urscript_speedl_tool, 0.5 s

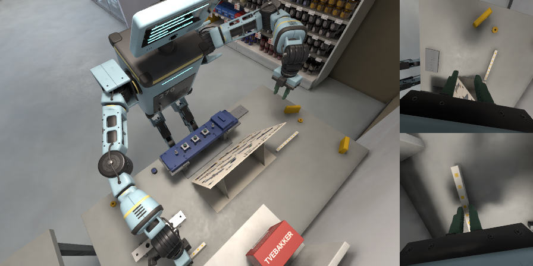R -109 859 -14, 22 94 -25, -60 34 73, 13. L 339 640 638, 1 100 0, 63 -1 -78, 38. Base. Camera 887, -6 83 56, 100 7 0

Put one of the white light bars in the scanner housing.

speedl(in_tool([-0.047, -0.029, -0.205, -0.09, 0.00, 0.00]), a=5) # right
rq_move(255) # right
speedl(in_tool([0.001, -0.001, 0.000, 0.00, 0.00, 0.00]), a=5) # left
rq_move(168) # left
set_base([0.000, 0.000, 0.000])
